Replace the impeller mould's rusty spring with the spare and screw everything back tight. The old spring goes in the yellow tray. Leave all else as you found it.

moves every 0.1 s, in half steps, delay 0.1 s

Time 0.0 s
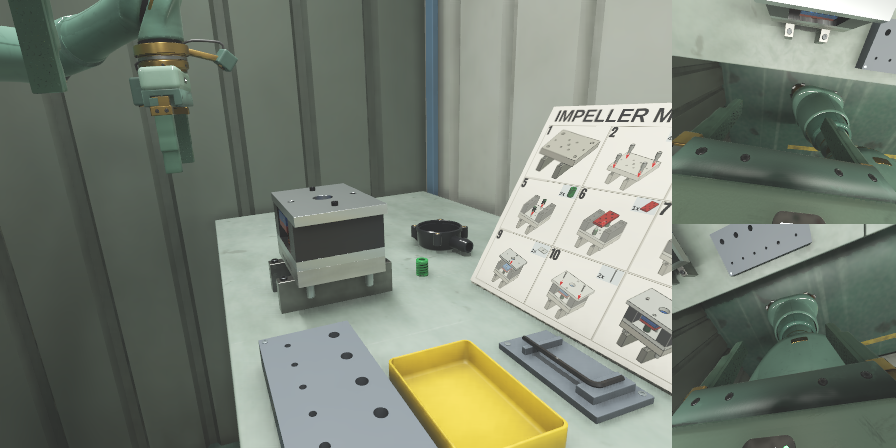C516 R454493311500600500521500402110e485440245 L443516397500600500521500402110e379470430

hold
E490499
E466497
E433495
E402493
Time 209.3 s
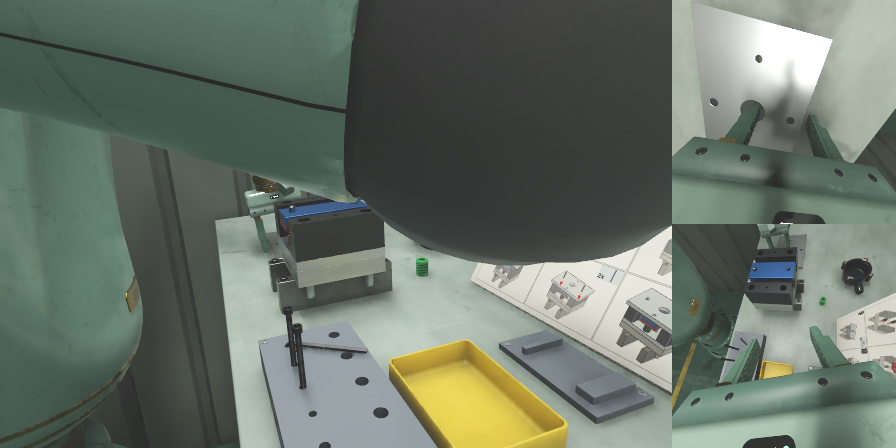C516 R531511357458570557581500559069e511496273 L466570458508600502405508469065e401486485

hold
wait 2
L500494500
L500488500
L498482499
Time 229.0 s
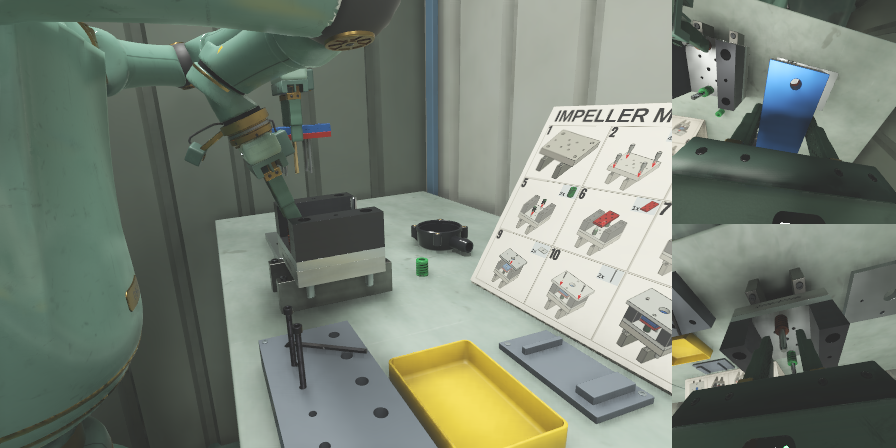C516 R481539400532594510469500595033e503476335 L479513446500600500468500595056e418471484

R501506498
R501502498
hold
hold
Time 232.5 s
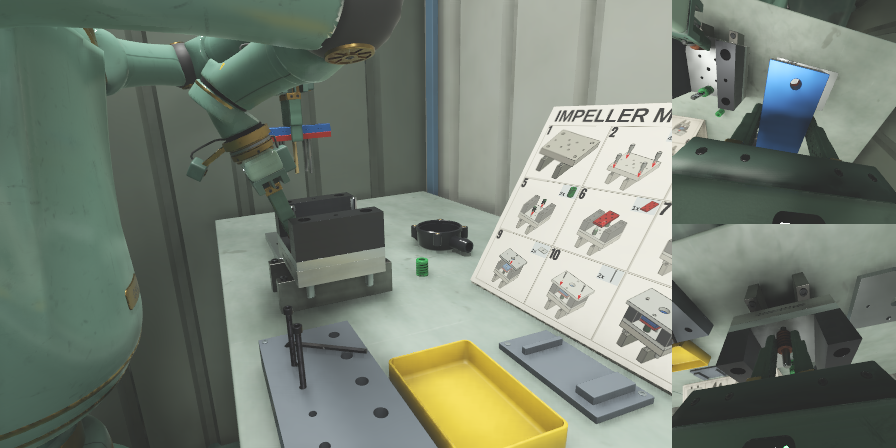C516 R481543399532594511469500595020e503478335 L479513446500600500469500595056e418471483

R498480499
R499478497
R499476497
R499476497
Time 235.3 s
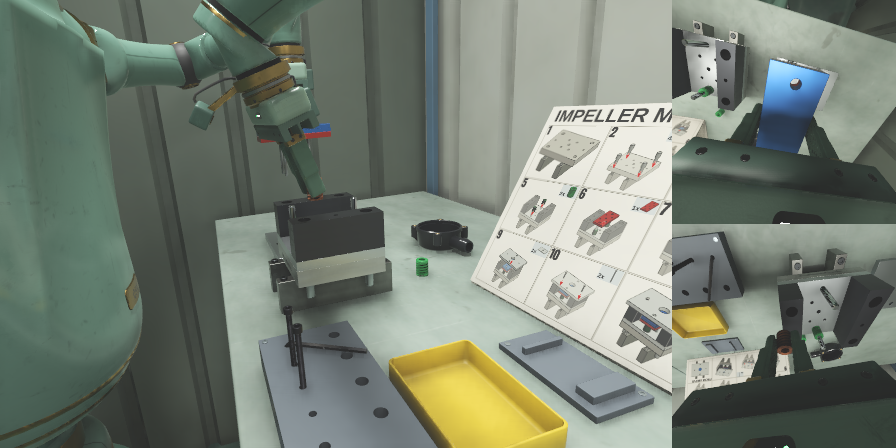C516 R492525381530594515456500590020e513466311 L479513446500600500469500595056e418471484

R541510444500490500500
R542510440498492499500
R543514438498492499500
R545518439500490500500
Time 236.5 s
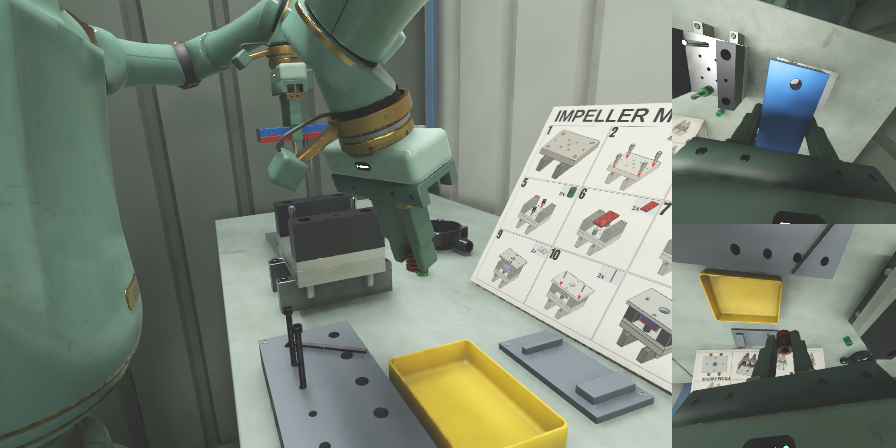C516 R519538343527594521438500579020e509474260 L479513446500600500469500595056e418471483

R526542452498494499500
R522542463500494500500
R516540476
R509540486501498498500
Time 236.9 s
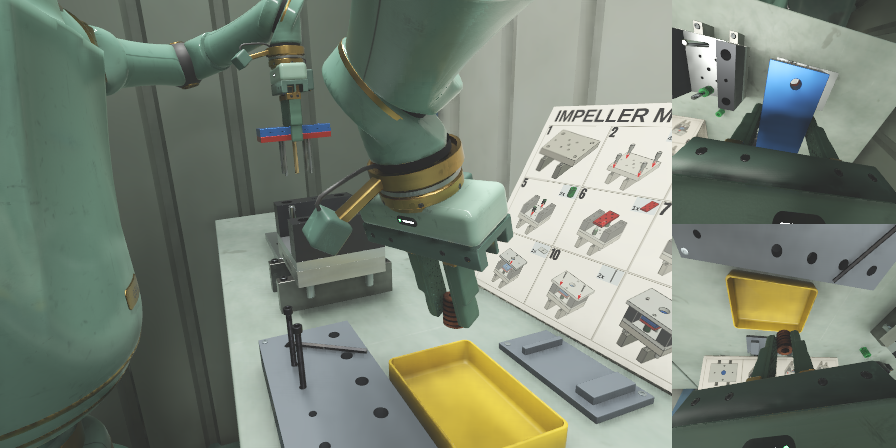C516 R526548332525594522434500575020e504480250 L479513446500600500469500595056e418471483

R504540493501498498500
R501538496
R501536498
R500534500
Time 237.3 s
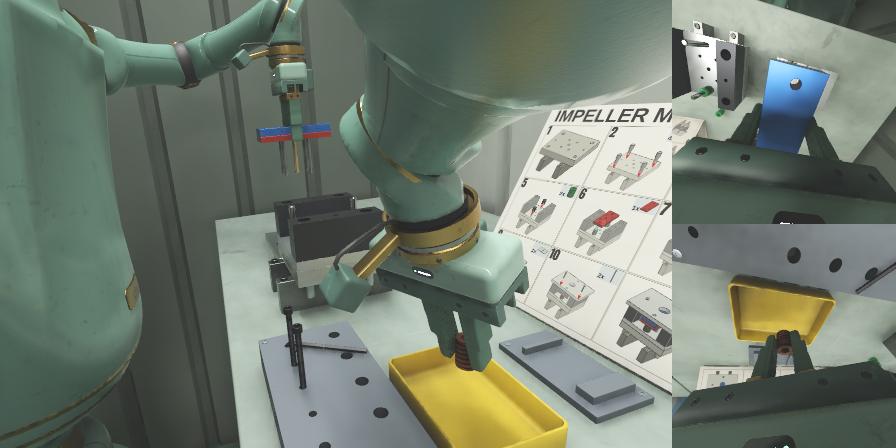C516 R527556331525594523433500574020e503483250 L479513446500600500469500595056e418471483

R499530497
R499524497
R498516499
R498510499
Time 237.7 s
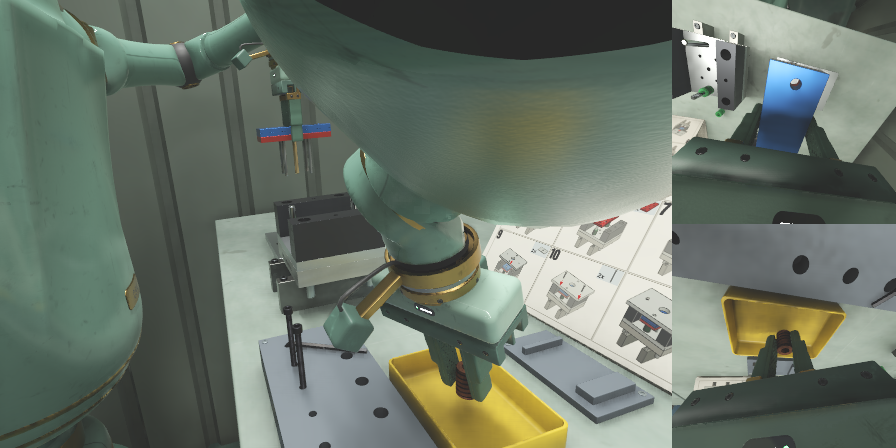C516 R527563330525594523433500574020e503487251 L479513446500600500469500595056e418471483

R498506499
R498506499
R500506500
R500506500
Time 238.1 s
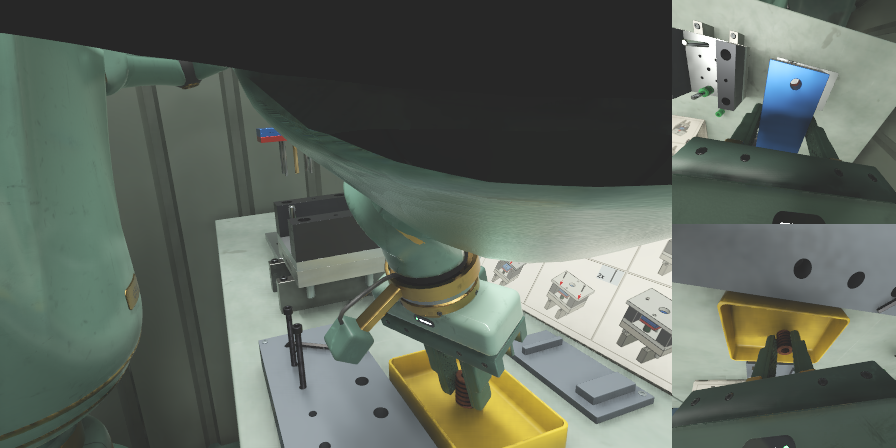C516 R527566331525594523433500574020e503488251 L479513446500600500469500595056e418471483

hold
hold
hold
R498500499e504494501
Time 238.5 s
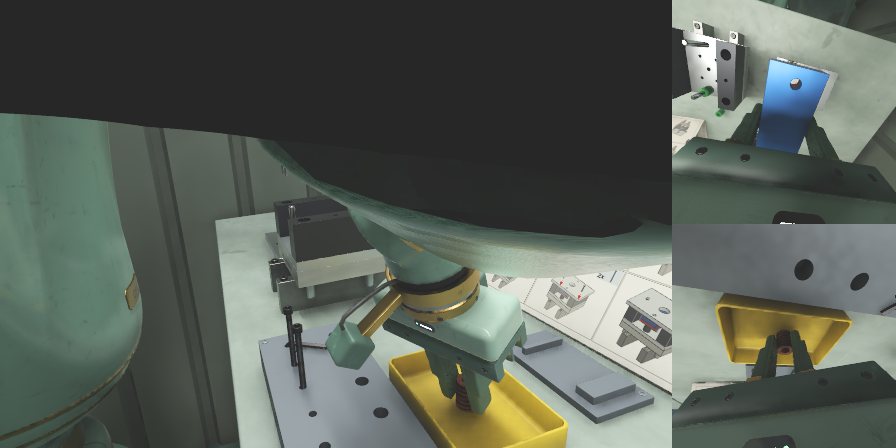C516 R527566331525594523433500574020e503488251 L479513446500600500469500595056e418471483

R498502499
R498502499
hold
R499500497
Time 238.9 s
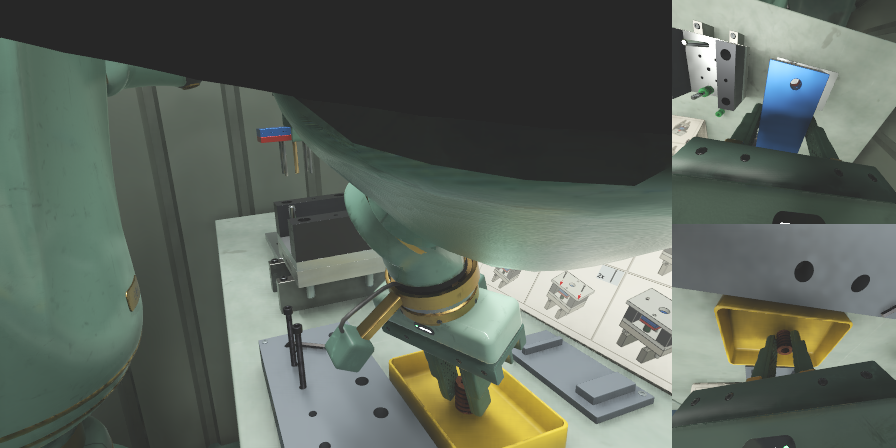C516 R527567331525594523433500574020e504488252 L479513446500600500469500595056e418471484

hold
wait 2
R498498499500500500514
hold
hold
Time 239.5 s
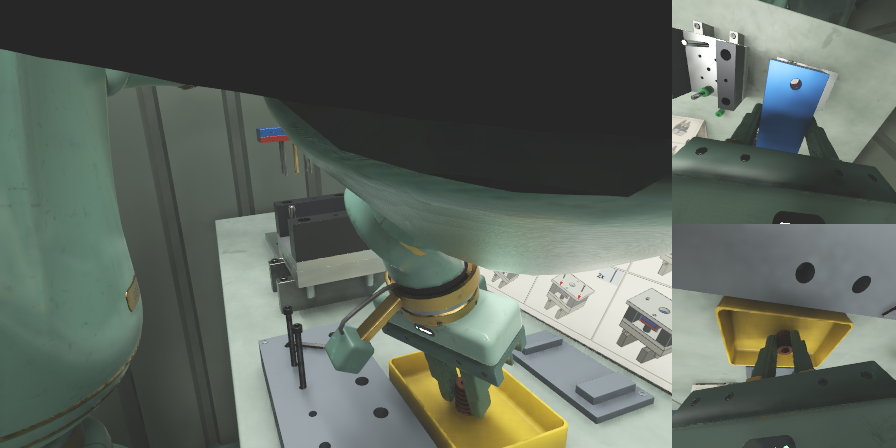C516 R527567330525594523433500574027e504488251 L479513446500600500469500595056e418471484

hold
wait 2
R500488500
R501476498
R498464499
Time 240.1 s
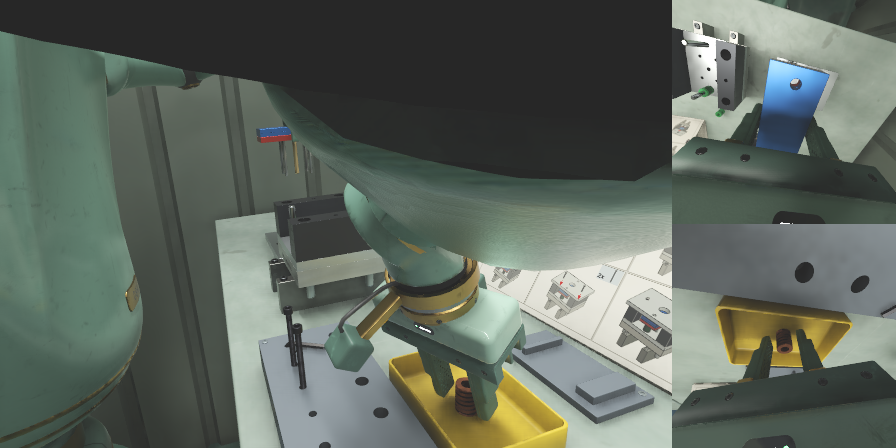C516 R527565331525594523433500574034e504487251 L479513446500600500469500595056e418471484

R498456499
R498452499
R499450504
R502444520500494500500
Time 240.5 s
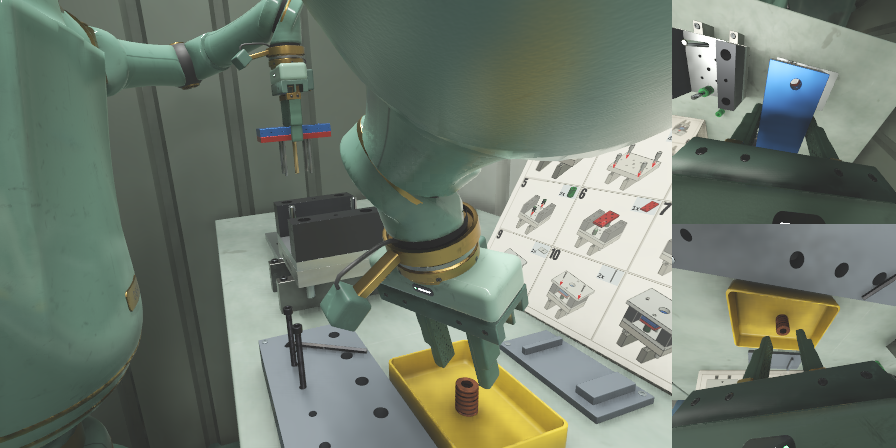C516 R527557330525594523433500574034e503483249 L479513446500600500469500595056e418471484

R507442536500490500500
R510450547499486502500
R510460556500482500504e525474546
R508468566500478500500
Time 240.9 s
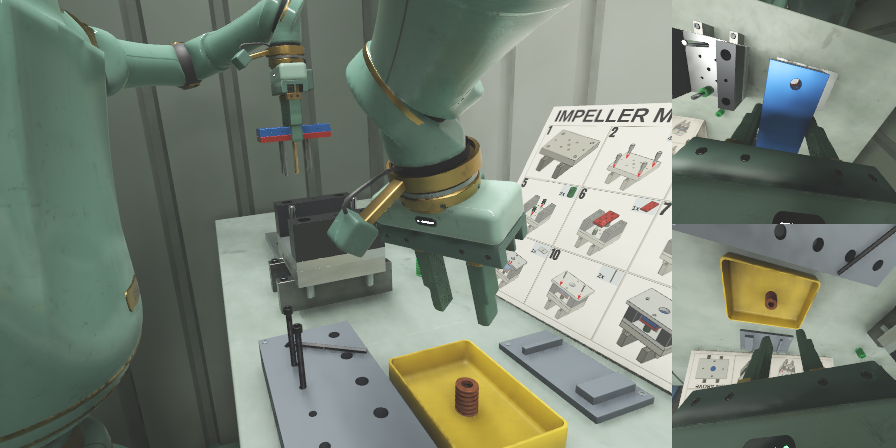C516 R529545339523594525427500568036e508477256 L479513446500600500469500595056e418471484

R510470575500476500497
R509474585500476500500
R509478591500474500500
R507482595502472501500
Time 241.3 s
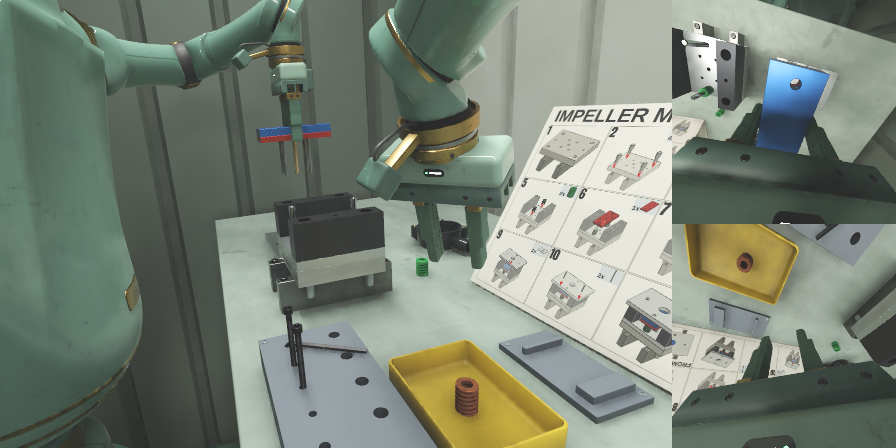C516 R531539354519594528417500556035e512474268 L479513446500600500469500595056e418471484

R505486596503472499500
R504494594501474498500
R505502590501474498500
R505508588503474499500
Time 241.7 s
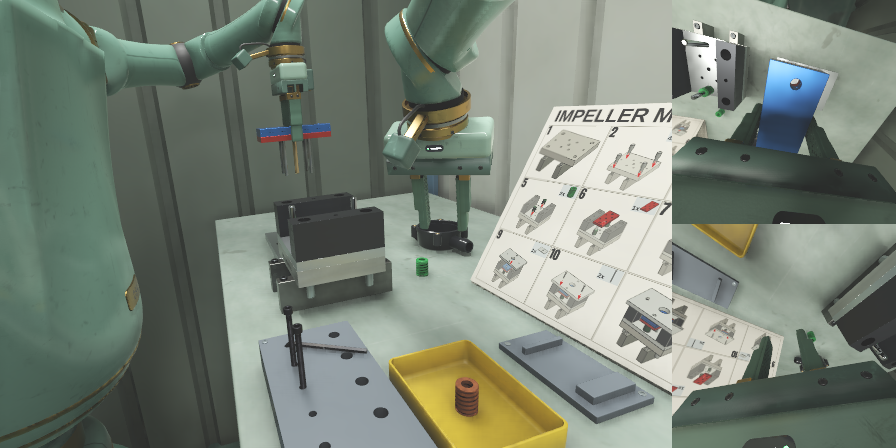C516 R532537375512594531407500537035e516474287 L479513446500600500469500595056e418471484

R504514587502474501500
R500522584502474501500
R498526579503476499500
R498530566501478498500
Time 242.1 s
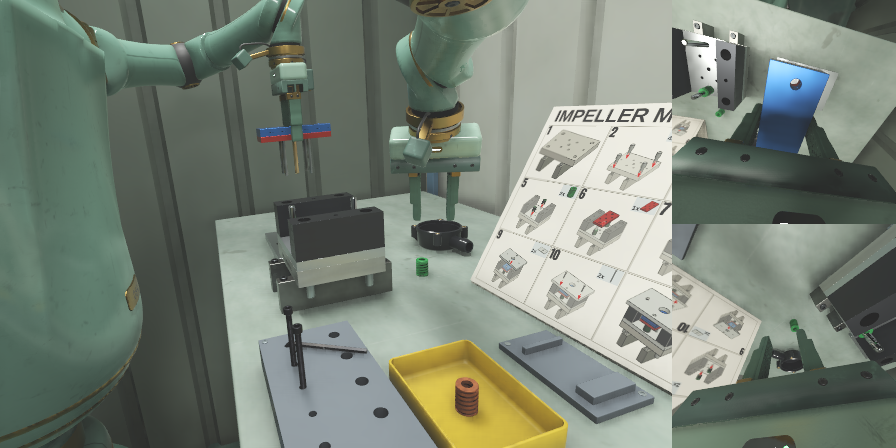C516 R533540394505594533402499518035e515478306 L479513446500600500469500595056e418471484

R499530556501480498500
R499532544501484498500
R498534533503488499500
R498538525503494499500
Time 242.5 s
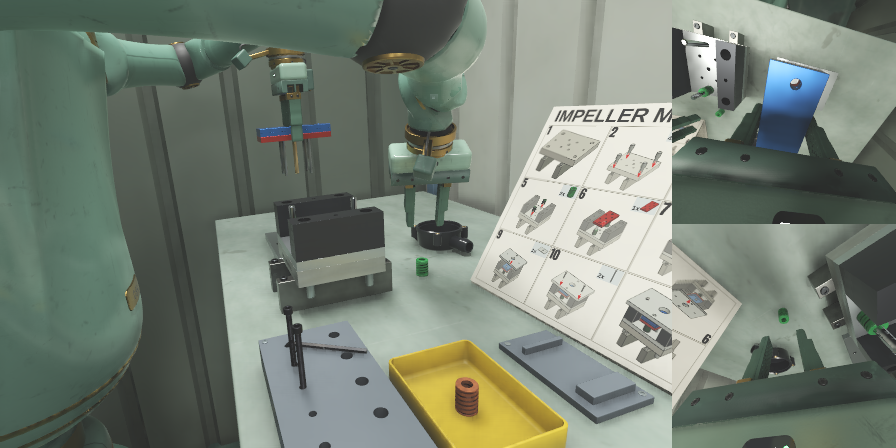C516 R533547408500594533400499503035e510483321 L479513446500600500469500595056e418471483

R500538519501498498500
R498534514
R497528510
R499516504
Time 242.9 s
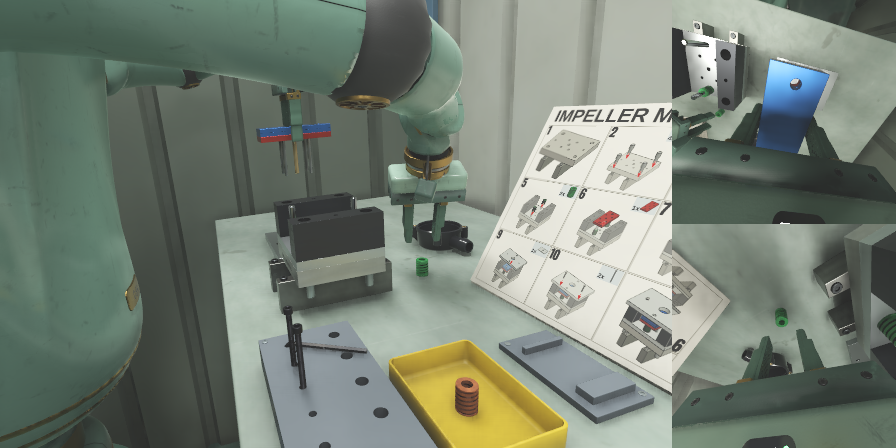C516 R532555412499594534400499499035e506488328 L479513446500600500469500595056e418471483

hold
hold
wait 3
R499498497
hold
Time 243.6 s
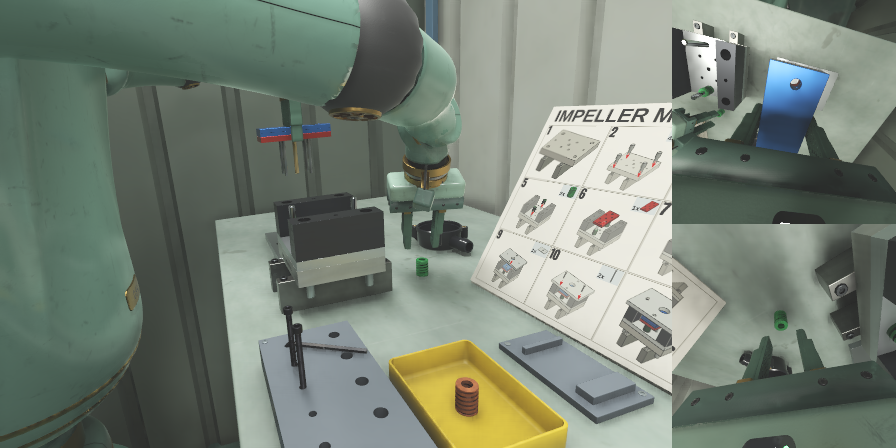C516 R532557413500594534400500500035e505490329 L479513446500600500469500595056e418471484

hold
hold
R501504498
R501512498500500500503
R501522498
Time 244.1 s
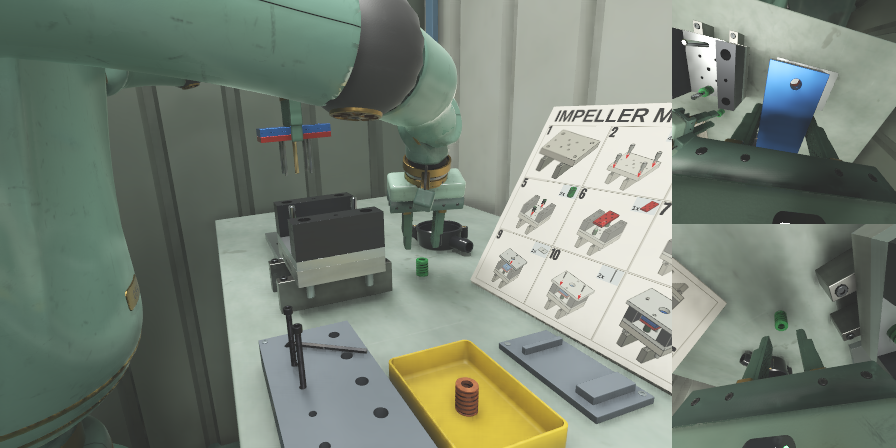C516 R532558413500594534400500500035e506490329 L479513446500600500469500595056e418471484

R500528500500500500495
R500530500
R499528497
R501522498
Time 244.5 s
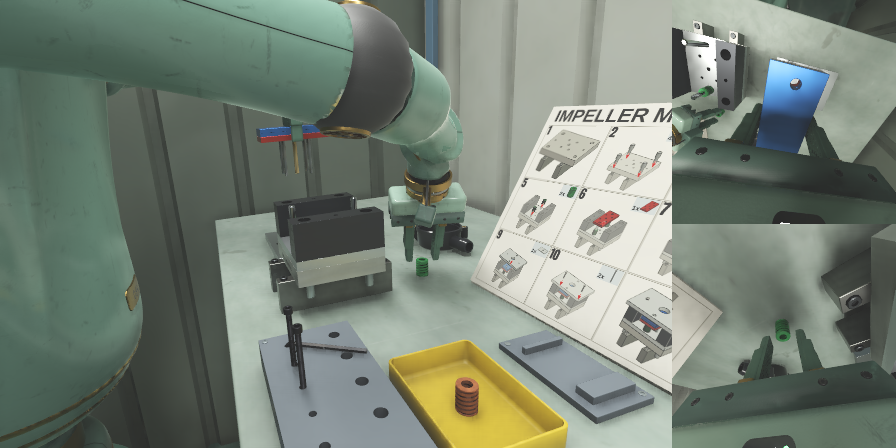C516 R533564413499594534400499500033e504493330 L479513446500600500469500595056e418471484

R501516498
R501508498
R501502498501500498503
hold
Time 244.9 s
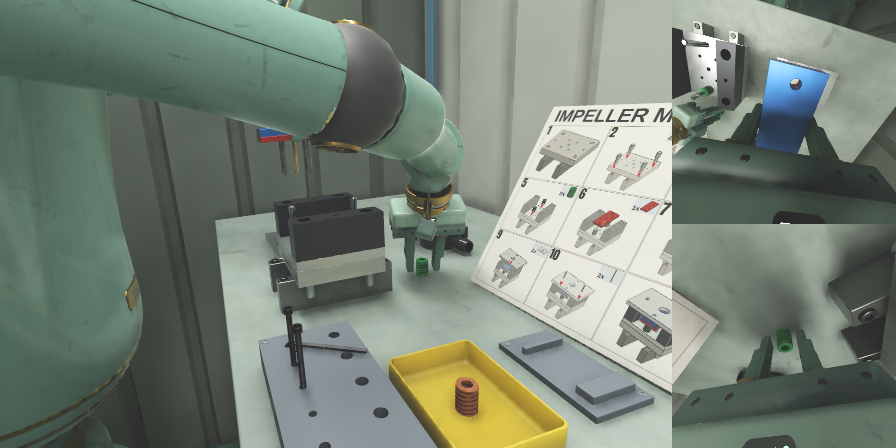C516 R533568413499594534400500500033e502496331 L479513446500600500469500595056e418471484

R499498497500500500496
hold
R500498500
hold
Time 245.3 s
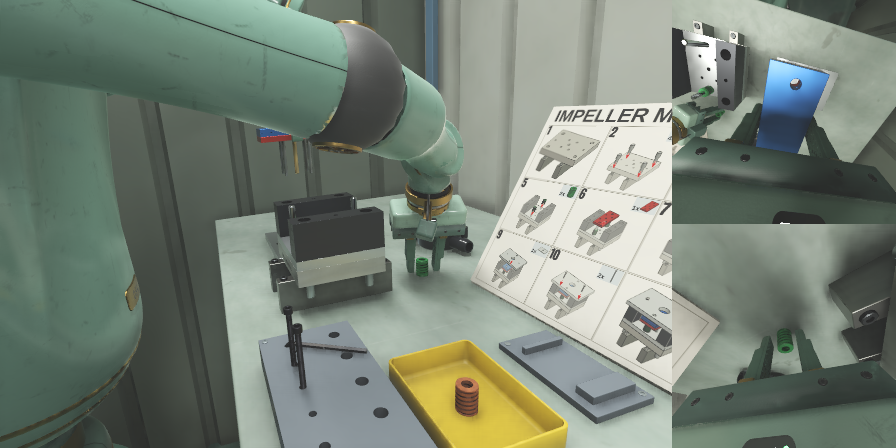C516 R533568413500594534400500500032e502496331 L479513446500600500469500595056e418471484

R498498499
hold
hold
R498498499500500500495
R496498499500500500468
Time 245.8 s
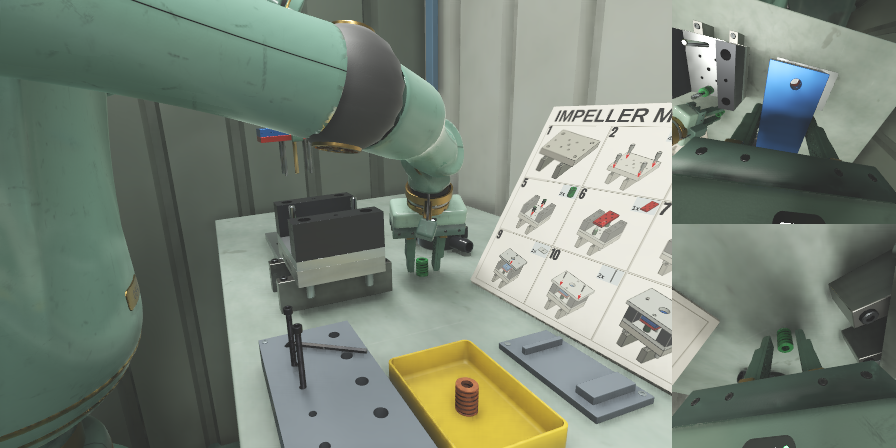C516 R533568413500594534400500500032e502496331 L479513446500600500469500595056e418471484

hold
hold
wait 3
R500490500
R500482500
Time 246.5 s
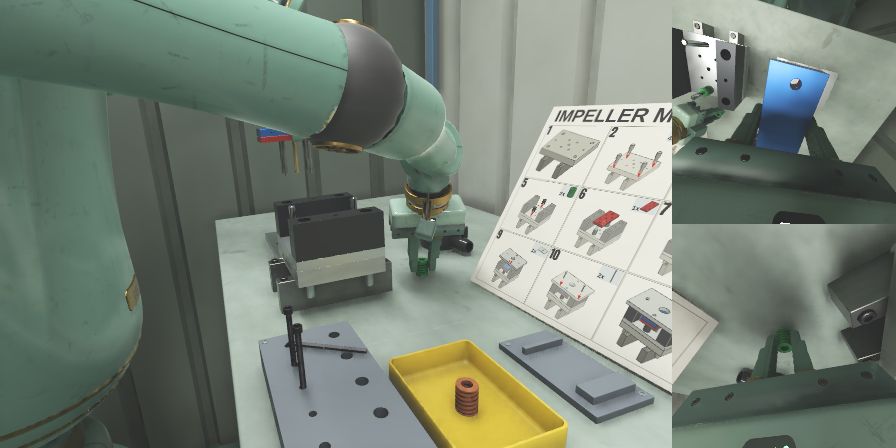C516 R533568413500594534400500500020e503496331 L479513446500600500469500595056e418471484

R499474497
R499468497
R499464497
R498460499
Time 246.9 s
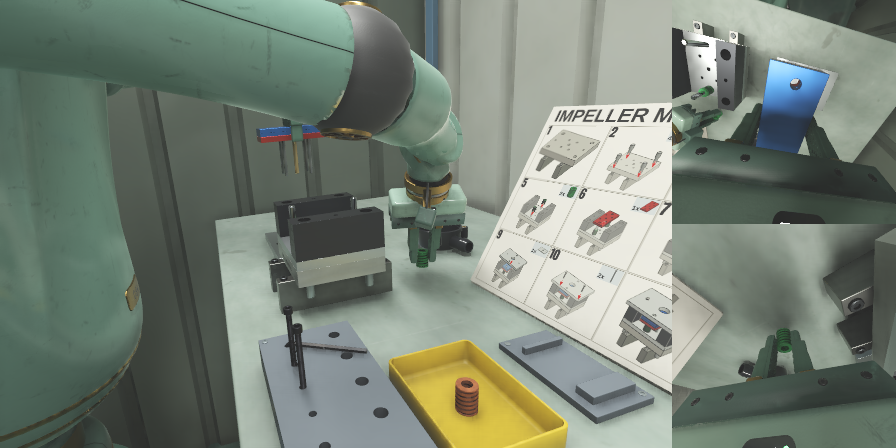C516 R533563413500594534400500500020e504493330 L479513446500600500469500595056e418471484

R498456499
R498450499
R496444499
R496440499500502500500
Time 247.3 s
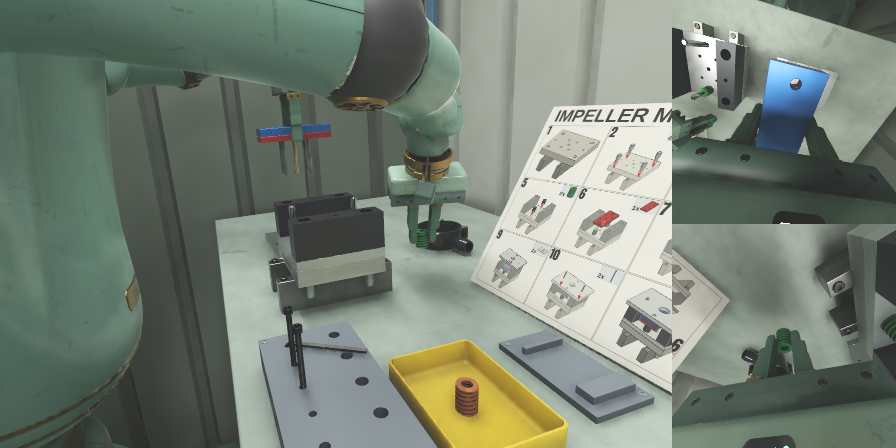C516 R533553413500594534400500500020e507487328 L479513446500600500469500595056e418471484

R494438498500508500500
R495440496500516500500
R492442493500522500500
R487444489499526502500
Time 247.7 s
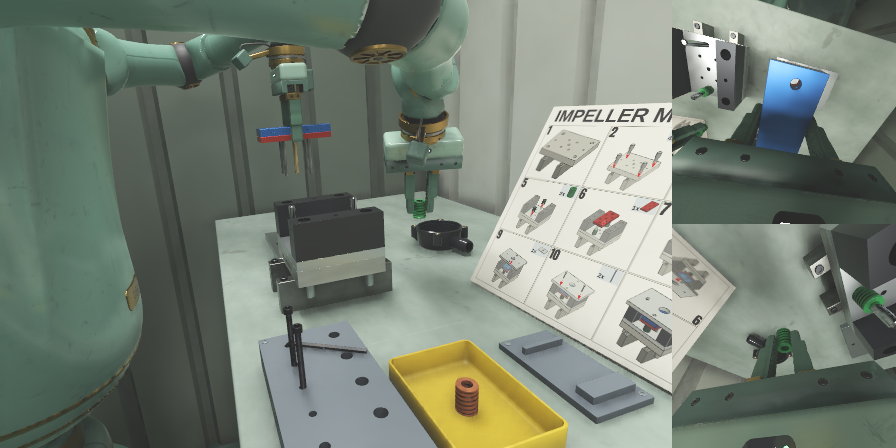C516 R532540412502594534400500506020e509479325 L479513446500600500469500595056e418471484

R476442484500528500500
R464442480500530500500
R454452479500534500500
R445466480499534502500
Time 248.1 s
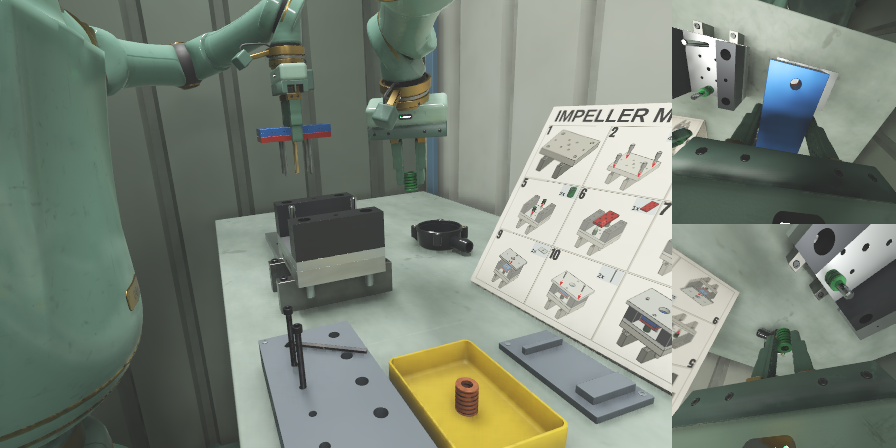C516 R526526409511594533405500531020e511468318 L479513446500600500469500595056e418471484

R443480482499534502500
R442490486500536500500
R439494487500538500500
R437496488497538501500
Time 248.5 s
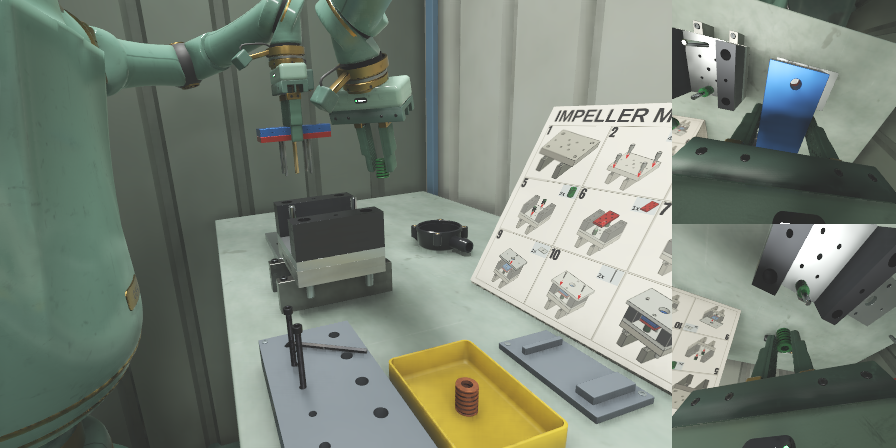C516 R515523406518594530415500552020e511464317 L479513446500600500468500595056e418471484

R437498488497536501500
R439498489500536500500
R443496488500536500500
R445500489500534500500
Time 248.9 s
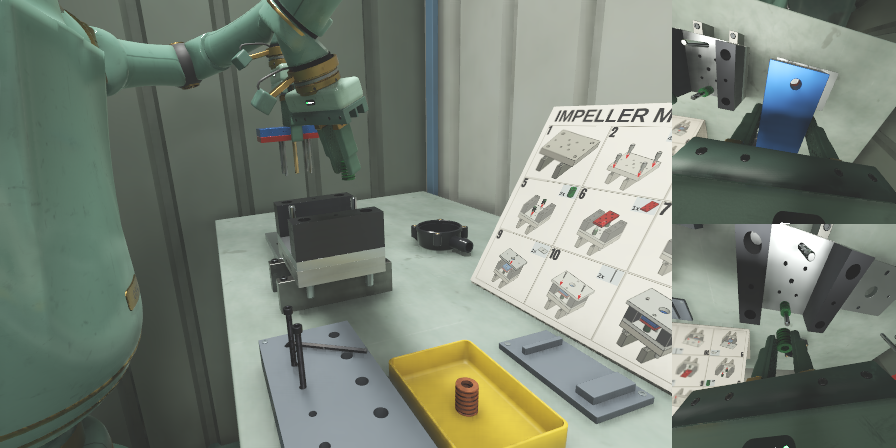C516 R502522403525594523433500574020e509460322 L479513446500600500469500595056e418471483

R449504490500532500500
R453508489500530500500
R457512488500528500500
R461516490500526500500
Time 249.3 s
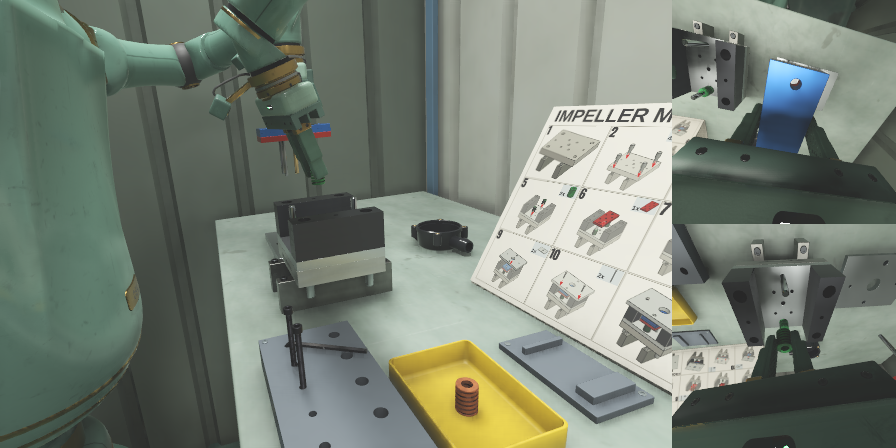C516 R490523401530594516453500588020e506459328 L479513446500600500469500595056e418471483

R466516493499520502500
R470512495499514502500
R476510496498508499500
R482508498
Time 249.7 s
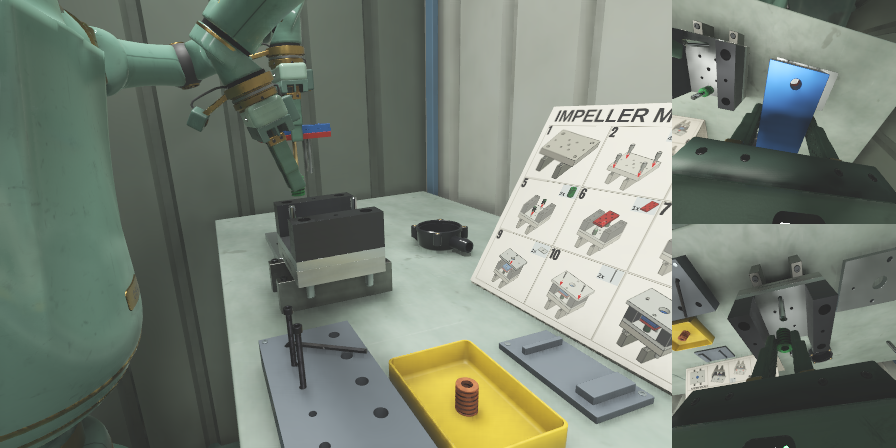C516 R483527399532594511468500595020e503460333 L479513446500600500469500595056e418471483

R490504499500500500500
hold
hold
R499498497
